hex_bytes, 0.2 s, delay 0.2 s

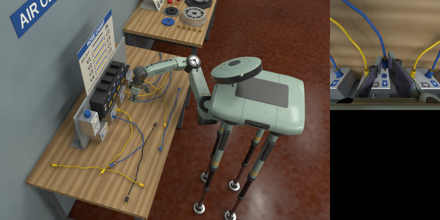R -142 1459 1316, -19 98 5, -26 0 -97, 15. Base. Camera 1528, 3 76 64, 100 -4 0

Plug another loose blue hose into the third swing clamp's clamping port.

7D3802831800800800FFF800800800
